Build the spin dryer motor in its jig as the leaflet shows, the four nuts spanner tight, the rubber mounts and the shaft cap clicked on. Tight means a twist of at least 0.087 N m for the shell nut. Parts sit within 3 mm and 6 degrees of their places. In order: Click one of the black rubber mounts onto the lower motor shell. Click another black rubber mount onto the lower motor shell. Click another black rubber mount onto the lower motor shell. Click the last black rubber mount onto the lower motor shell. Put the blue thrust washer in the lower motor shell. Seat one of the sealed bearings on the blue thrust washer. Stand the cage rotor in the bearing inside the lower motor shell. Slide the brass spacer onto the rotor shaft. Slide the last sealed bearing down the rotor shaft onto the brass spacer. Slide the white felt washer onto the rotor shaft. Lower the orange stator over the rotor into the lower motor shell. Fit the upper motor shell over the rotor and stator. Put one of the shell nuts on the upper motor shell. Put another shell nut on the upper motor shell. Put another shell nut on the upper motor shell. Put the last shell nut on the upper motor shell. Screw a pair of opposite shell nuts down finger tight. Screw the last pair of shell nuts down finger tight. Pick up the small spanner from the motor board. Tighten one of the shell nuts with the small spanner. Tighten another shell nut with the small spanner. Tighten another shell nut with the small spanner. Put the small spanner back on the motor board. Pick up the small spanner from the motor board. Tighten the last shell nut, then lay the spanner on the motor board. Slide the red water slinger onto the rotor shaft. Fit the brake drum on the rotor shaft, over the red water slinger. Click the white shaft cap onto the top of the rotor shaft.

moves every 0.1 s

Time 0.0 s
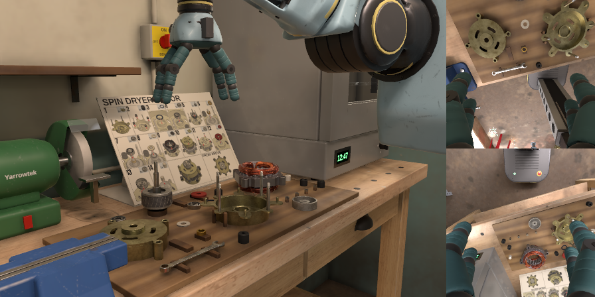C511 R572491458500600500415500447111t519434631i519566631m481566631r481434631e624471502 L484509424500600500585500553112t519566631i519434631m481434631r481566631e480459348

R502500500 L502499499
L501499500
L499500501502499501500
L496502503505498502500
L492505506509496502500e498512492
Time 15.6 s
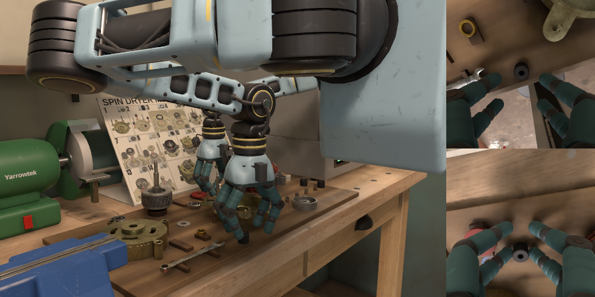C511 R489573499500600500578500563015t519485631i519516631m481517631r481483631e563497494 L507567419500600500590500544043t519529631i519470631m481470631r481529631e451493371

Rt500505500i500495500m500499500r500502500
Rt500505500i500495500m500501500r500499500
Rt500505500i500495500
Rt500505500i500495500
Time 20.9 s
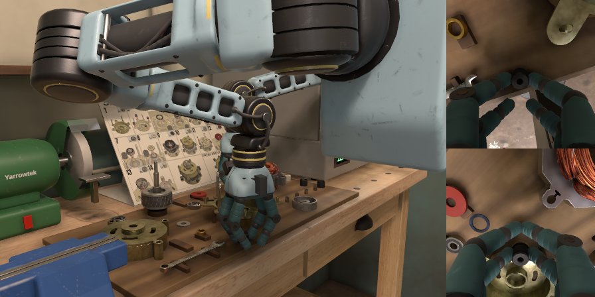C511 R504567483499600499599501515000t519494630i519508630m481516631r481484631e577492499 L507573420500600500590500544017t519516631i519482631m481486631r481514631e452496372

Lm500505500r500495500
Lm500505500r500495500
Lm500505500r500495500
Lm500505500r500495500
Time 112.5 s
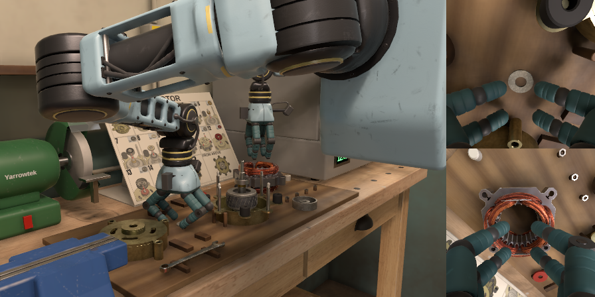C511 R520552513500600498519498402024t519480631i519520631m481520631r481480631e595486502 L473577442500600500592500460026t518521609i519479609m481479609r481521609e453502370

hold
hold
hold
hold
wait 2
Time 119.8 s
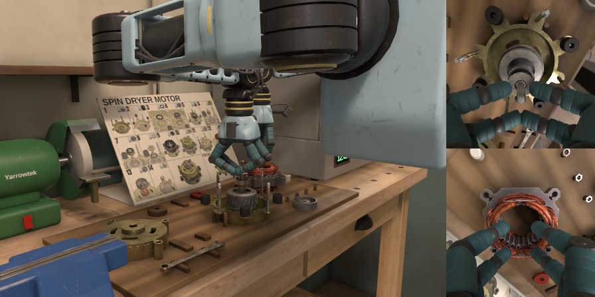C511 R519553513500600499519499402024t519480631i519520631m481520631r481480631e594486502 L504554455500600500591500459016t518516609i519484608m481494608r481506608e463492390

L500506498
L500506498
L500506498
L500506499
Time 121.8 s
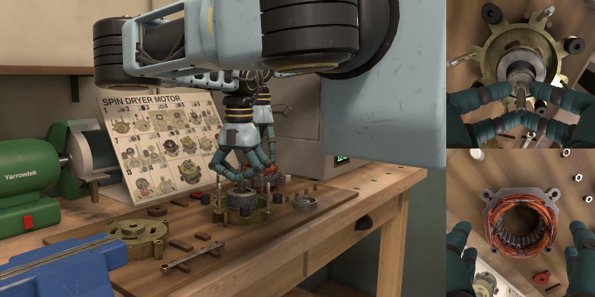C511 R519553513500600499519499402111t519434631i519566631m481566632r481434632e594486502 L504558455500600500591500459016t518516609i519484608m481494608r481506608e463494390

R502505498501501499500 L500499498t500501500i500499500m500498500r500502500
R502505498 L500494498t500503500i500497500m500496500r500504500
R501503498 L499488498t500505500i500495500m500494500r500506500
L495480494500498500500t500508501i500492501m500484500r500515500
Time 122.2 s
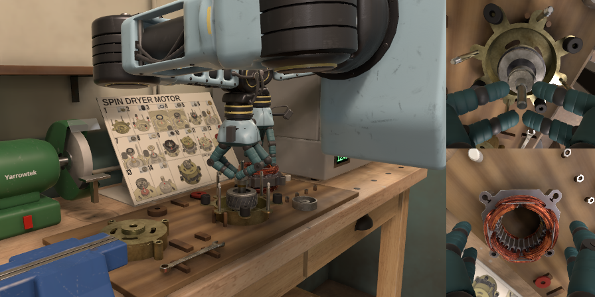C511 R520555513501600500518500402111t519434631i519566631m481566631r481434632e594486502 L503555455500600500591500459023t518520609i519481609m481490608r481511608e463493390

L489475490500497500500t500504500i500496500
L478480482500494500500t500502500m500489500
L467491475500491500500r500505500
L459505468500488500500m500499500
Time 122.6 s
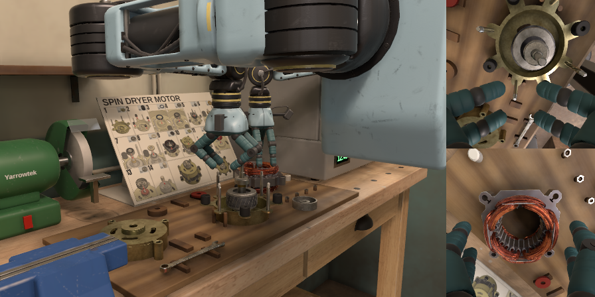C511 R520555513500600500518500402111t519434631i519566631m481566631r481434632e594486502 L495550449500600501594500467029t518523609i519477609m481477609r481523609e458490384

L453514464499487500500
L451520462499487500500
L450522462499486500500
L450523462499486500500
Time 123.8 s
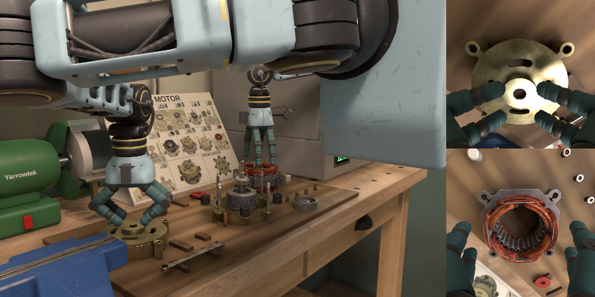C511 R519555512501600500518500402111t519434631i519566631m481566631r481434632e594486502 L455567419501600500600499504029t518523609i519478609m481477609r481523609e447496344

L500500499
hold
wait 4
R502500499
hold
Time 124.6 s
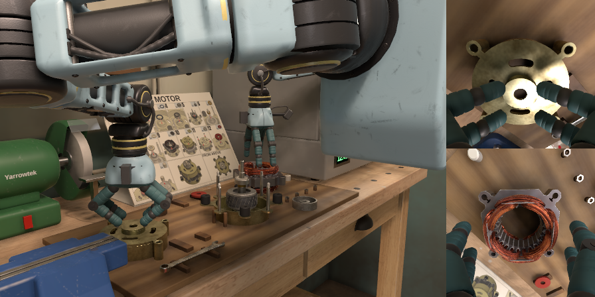C511 R520555512501600500518500402111t519434631i519566631m481566631r481434632e594486502 L455568419500600500600500505029t518523609i519478609m481477609r481523609e447496344

hold
hold
R500501499
R499503499500499501500
R499505499
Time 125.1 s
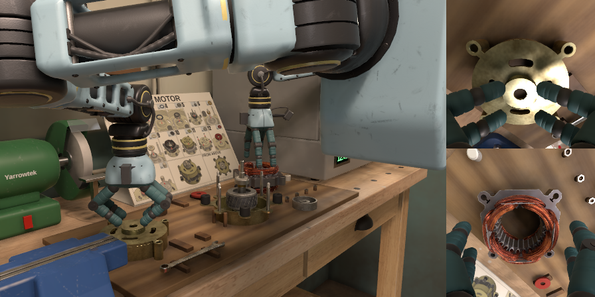C511 R520555512500600500519500402111t519434631i519566631m481566631r481434632e594487502 L455568419500600500600500505029t518523609i519478609m481477609r481523609e447496344

R499507499
R500509499500499500500
R500511499
R500512499
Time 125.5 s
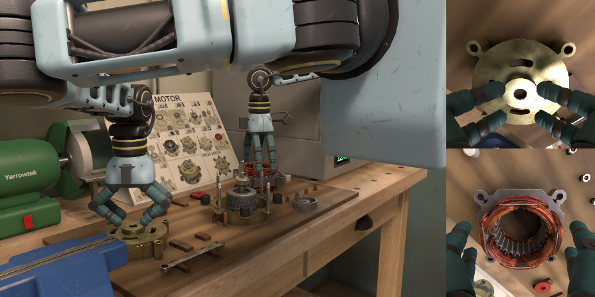C511 R519559512500600500520500402111t519434631i519566631m481566631r481434632e594488502 L455567419500600500600500505029t518523609i519478609m481477609r481523609e447496344

R500512499
R501509499
hold
hold
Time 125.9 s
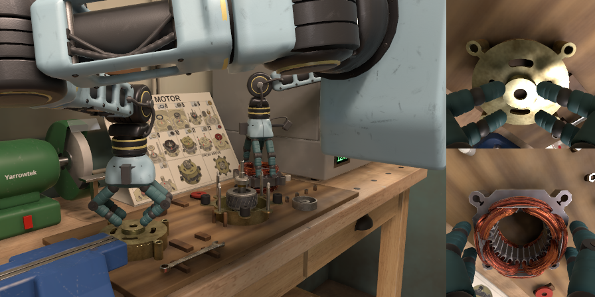C511 R519562512500600500520500402111t519434631i519566631m481566631r481434632e593489502 L455568419500600500600500505029t518523609i519478609m481477609r481523609e447496344

hold
R500498499t500506500i500495500m500495500r500505500
hold
Rm500495500
R501500499t500505500i500496499m500496500r500503499
Rt500505500i500496499m500496499r500503499
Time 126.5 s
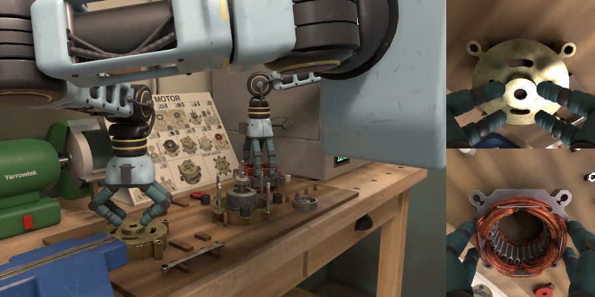C511 R519562512500600500520500402104t519440631i519561631m481560631r481439632e593489502 L455568419500600500600500505029t518523609i519478609m481477609r481523609e447496344

Rt499500500i500501500m500501500r500504500
Rt500502501i500498501m500498501r500501501
Rt500512502i500483503m500483503r500515503
Rt500523502i500466502m500466502r500531503
Rt500530501i500457500m500456500r500543500
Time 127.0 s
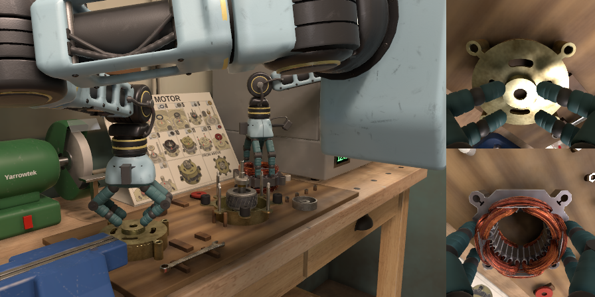C511 R519562512500600500520500402097t520444631i519557632m481557632r481443632e593489502 L455568419500600500600500505029t518523609i519478609m481477609r481523609e447496344

Rm500458499
R501498498i500459499m500458499
R500492498
R500484496
R498471490501501501500
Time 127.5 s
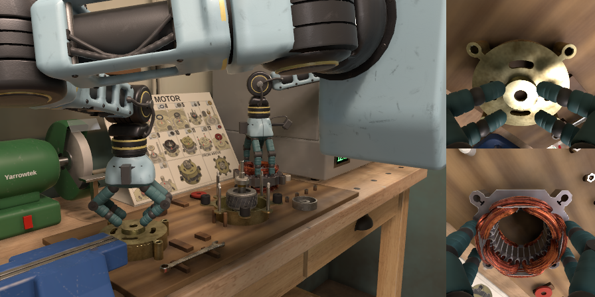C511 R519561512500600500520500402096t520444631i519557632m481557632r481443632e594489502 L455568419500600500600500505029t518523609i519478609m481477609r481523609e447496344

R496457482501502501500e501482500 Le500500502
R494444469501502501500
R491442459500503500500
R489445452500503500500
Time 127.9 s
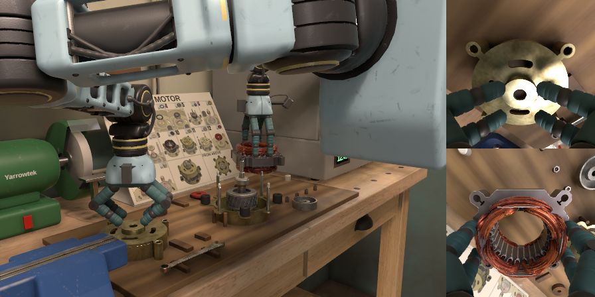C511 R517544502499600501517501401096t520445631i519557632m481557632r481444632e594483502 L455567419500600500600500505029t518523609i519478609m481477609r481523609e447495344

R487451450499504500500
R487455447499504500500
R486458445499504500500
R486463441500504500500
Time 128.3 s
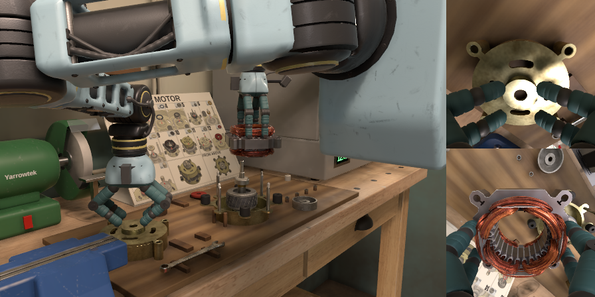C511 R512531485499600501512501401096t520445631i519557632m481557632r481444632e589477501 L455568419500600500600500505029t518523609i519478609m481477609r481523609e447495344

R486469439500505500500
R486476440500505500500e466486491
R487484445499504500500e468487490
R490497456499503500500e472493491 L501499499
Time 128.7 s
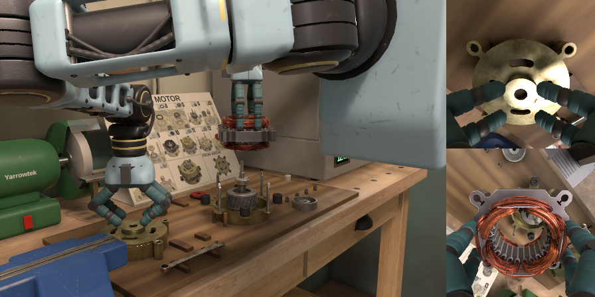C511 R507525465500600501506501400096t520445631i519557632m481557632r481444632e578473498 L455568419500600500600500505029t518523609i519478609m481477609r481523609e447495344

R493511467499502500500e479501494
R496527481e485510497
R499538490e491516500
R500538497t498527501i501459499m501458499r501540499e494518501
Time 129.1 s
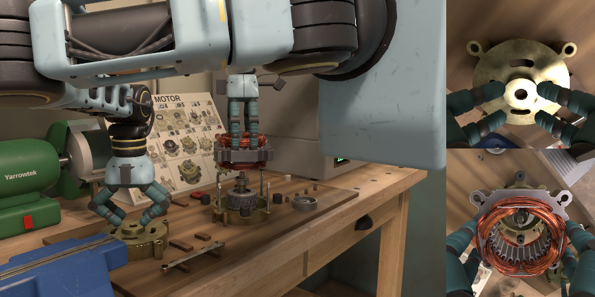C511 R505536459500600501505501400096t520445631i519557632m481557632r481444632e572475497 L455568419500600500600500505029t518523609i519478609m481477609r481523609e447496344

R502531499e497513501
R502516499
R502505499
hold
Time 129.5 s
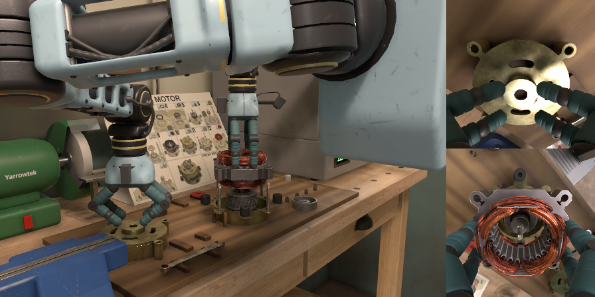C511 R505543459500600500505500400096t520445631i519557632m481557632r481444632e571478497 L455567419500600500600500505029t518523609i519478609m481477609r481523609e447496344

hold
R501495499
hold
R501494499502501501500
R502495498504501502500
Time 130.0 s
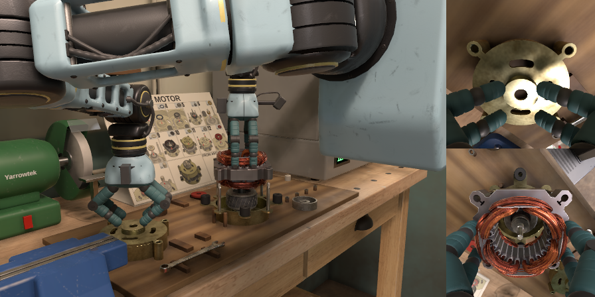C511 R505543459499600501504501400096t520445631i519557632m481557632r481444632e571478497 L455568419500600500600500505029t518523609i519478609m481477609r481523609e447496344

R502497498
R502499498
R502501499
R502502499
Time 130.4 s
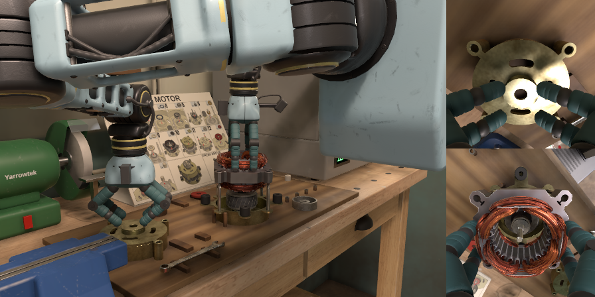C511 R506544459498600504504504400096t520445631i519557632m481557632r481444632e571478497 L455568419500600500600500505029t518523609i519478609m481477609r481523609e447496344

R502502499
R501502499
R501501499
R501501499
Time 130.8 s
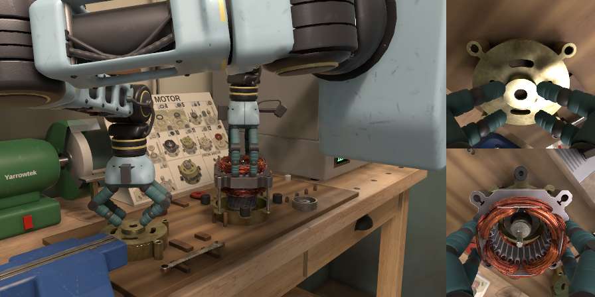C511 R505547459498600503504504400096t520445631i519557632m481557632r481444632e570480497 L455568419500600500600500505029t518523609i519478609m481477609r481523609e447496344

R502501499
R502502499
R502502499
R501501499
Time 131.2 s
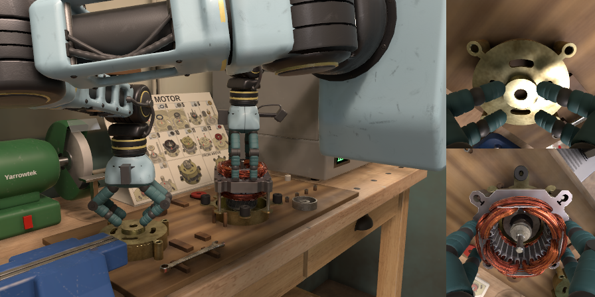C511 R506549459498600504504504400096t520445631i519557632m481557632r481444632e570481497 L455568419500600500600500505029t518523609i519478609m481477609r481523609e447496344

R501501499
R501501498
R502502498
R502502499
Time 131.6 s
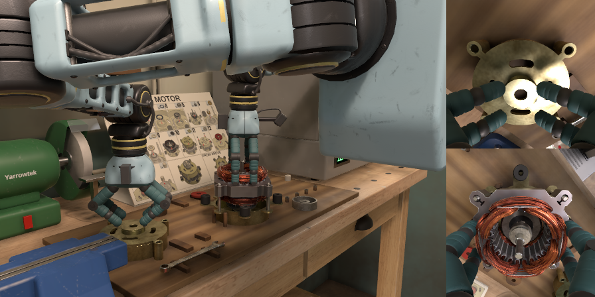C511 R506552459498600504504504400096t520445631i519557632m481557632r481444632e570482497 L455568419500600500600500505029t518523609i519478609m481477609r481523609e447496344

R501502499
R501502499
R501502498
R502502499
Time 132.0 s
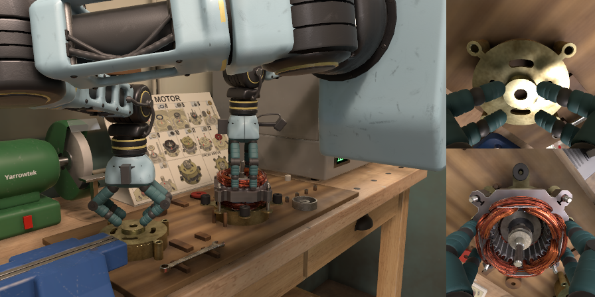C511 R505554459498600504504504400096t520445631i519557632m481557632r481444632e570483497 L455568419500600500600500505029t518523609i519478609m481477609r481523609e447496344

R502501499
R502501499
R501501499
R501502499
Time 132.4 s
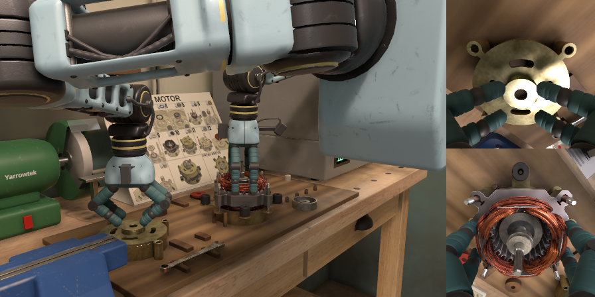C511 R506557459498600504504504400096t520445631i519557632m481557632r481444632e569484497 L455568419500600500600500505029t518523609i519478609m481477609r481523609e447496344

R501502499
R502502499
R502502499
R502502499
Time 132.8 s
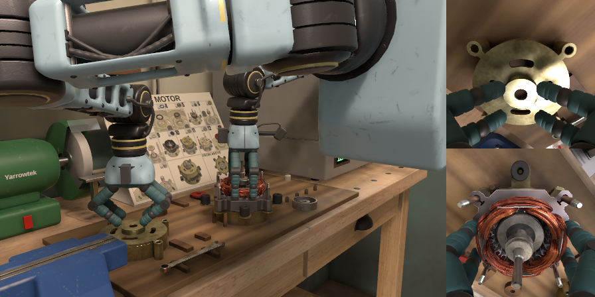C511 R506559459498600504504504400096t520445631i519557632m481557632r481444632e569485497 L455568419500600500600500505029t518523609i519478609m481477609r481523609e447496344

R501501499
R501501498
R501501498501500501500
hold
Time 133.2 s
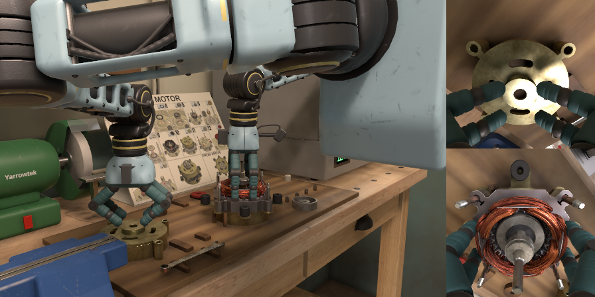C511 R505560459498600502504502400096t520445631i519557632m481557632r481444632e569486497 L455567419500600500600500505029t518523609i519478609m481477609r481523609e447496344

hold
hold
hold
L501502500
L500505500500501500500
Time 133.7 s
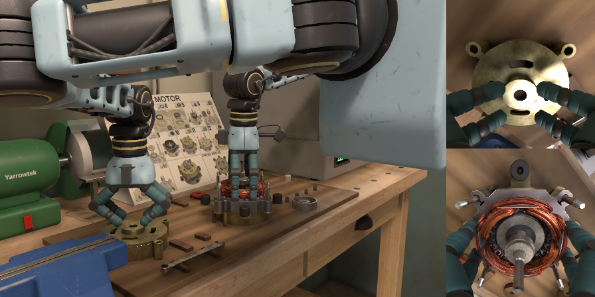C511 R505560459498600502504502400096t520444631i519557632m481557632r481444632e569486497 L455568419500600500600500505029t518523609i519478609m481477609r481523609e447496344

L500508500
L500508499
L501505499
R502500498 L501502499501500500500
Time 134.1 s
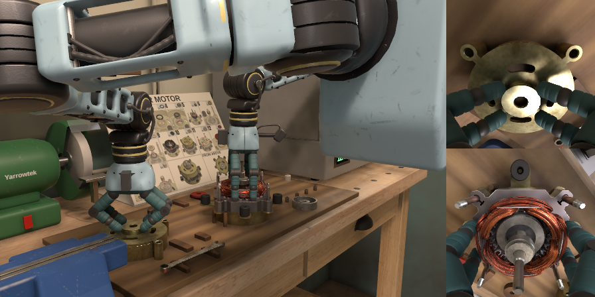C511 R505560459498600502504502400096t520445631i519557632m481557632r481444632e569486497 L455571419500600500600500504029t518523609i519478609m481477609r481523609e447497345

hold
L501499499
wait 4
L502498499
hold
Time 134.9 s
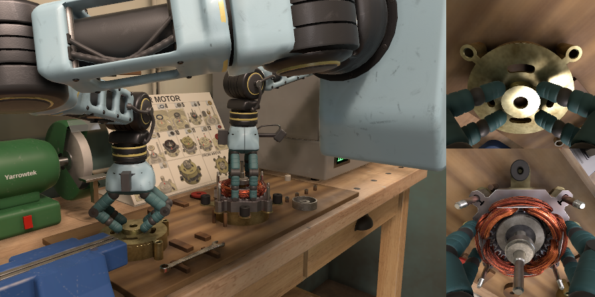C511 R506560459498600502504502400096t520445631i519557632m481557632r481444632e570486497 L455571419500600500600500504029t518523609i519478609m481477609r481523609e447497345

hold
hold
Lt500495500i500505500m500505500r500495500
hold
Lt500495500
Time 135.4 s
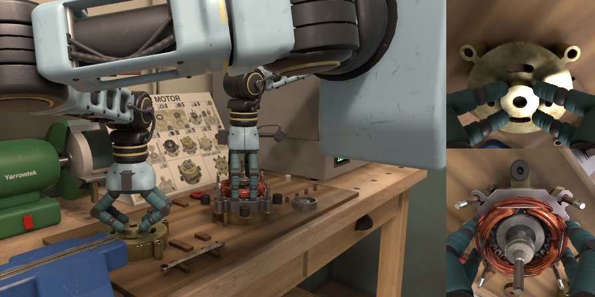C511 R506560459498600502504502400096t520445631i519557632m481557632r481444632e570486497 L455570419500600500600500504021t518519609i519481609m481480609r481520609e447497345

L501500499t500495500i500499500m500499500r500495500
Lt500501500r500495500
L501501498t500499499i500502499m500503499r500498499
Lt500499499i500505498m500506498r500498498
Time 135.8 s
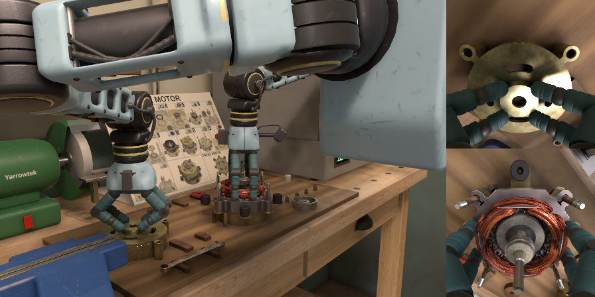C511 R506560459498600502504502400096t520445631i519557632m481557632r481444632e569486497 L455570419500600500600500504020t518517608i519481608m481480609r481517608e447497345

Lr500498498
Lt500498499i500505498
Lt500497499i500505498m500505498r500496498
Lt500496498i500506497
Lm500506497r500495497
R501504498t499520501i500468501m500469501r500531501
R501504498501500500500t500507501i500489502m500489502r500510502 L501501499499500500500t500495497i500508496m500507496r500494496
R501502498500500499500t500499500i500501500m500501500r500499500
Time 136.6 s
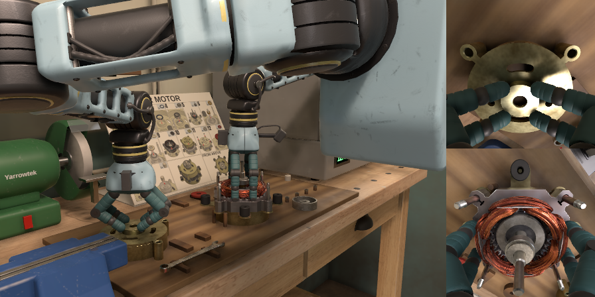C511 R505560459498600501504501400097t520444631i519557631m481557631r481443632e570486497 L455570419500600500600500504019t518517608i519482608m481482608r481517608e447497345

R501495498t500497500i500503500m500503500r500497500 Lt500494497i500509495m500509495r500492496
R502487499502499499500t500496500i500505500m500505500r500496500
R504476501502493499500t499492500i500507500m500507500r500495500 Lt500494496i500510494m500510494r500491494
R507470504501486499500t498492500i500506500r500495500 L501500499
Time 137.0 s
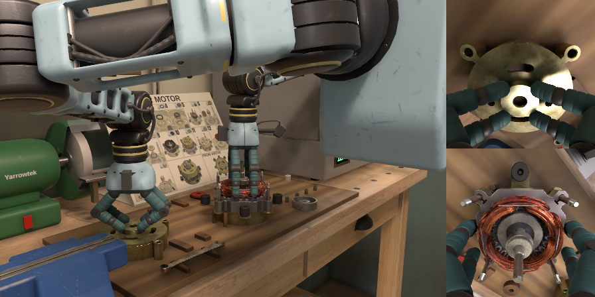C511 R506556459499600502506502400108t520438631i519563631m481563631r481438632e570485497 L455570419500600500600500504019t518517608i519482608m481482608r481517608e447497345

R510471509500476499500t498495501e514484504 L501493499t500493495i500512493m500511493r500490493
R514477512500469499500t499500501i500501500 L502484500
R516485514500463499500 L507468504t500492495i500513492m500512492r500489493
R517490515501461499500t500501500 L514456509
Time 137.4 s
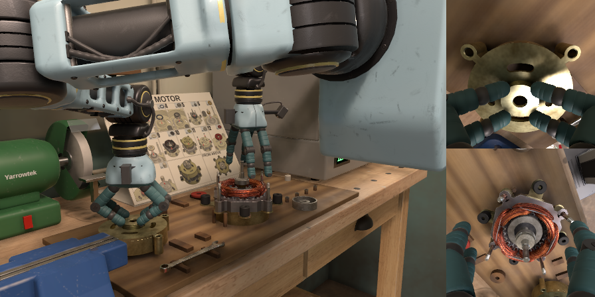C511 R509548462499600502539502408111t519434631i519566631m481566631r481434631e576480499 L456566419500600500600500504019t518517608i519482609m481482609r481517608e447495345

R517494516501460499500 L525451518e499481520
R517497516500459499500 L535451527e500481531
R517499516500459499500e521500504 L542454533e503482542
R517500517500459499500 L546457536e506485547
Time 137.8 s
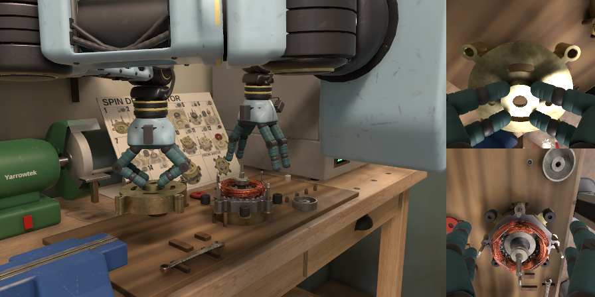C511 R515547468499600502577502437111t519434631i519566631m481566631r481434631e583481501 L465550427500600500600500504019t518517608i519482609m481482609r481517608e447489353

R517499516501459499500 L548460537
R517500515501459499500 L549463537
R517500515501459499500 L551466537
R517500515500460499500 L551469538
